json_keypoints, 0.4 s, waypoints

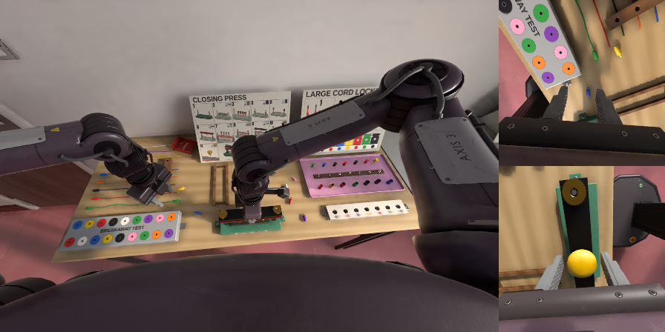R 320 -10 131, 0 0 -100, -100 -5 0, 56. L 366 274 157, 0 0 -100, 90 -43 0, 42. Base. Head -2 56. Camera 126 0 690, 55 -2 -83, -3 -100 0
{"right": {"points": [320.2, -10.5, 251.0, 358.0, -8.4, 130.9, 281.7, -11.9, 131.1]}, "left": {"points": [365.6, 274.3, 276.8, 393.7, 260.3, 156.9, 337.3, 287.0, 156.8]}, "base": [0.0, 0.0, 0.000], "head": [-0.028, 0.981]}

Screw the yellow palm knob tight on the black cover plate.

{"right": {"points": [320.4, -10.7, 262.6, 358.2, -8.7, 142.5, 281.8, -11.9, 142.8]}, "left": {"points": [365.7, 274.4, 276.7, 393.7, 260.6, 156.8, 337.4, 287.3, 156.7]}, "base": [0.0, -0.1, 0.000], "head": [-0.030, 0.981]}
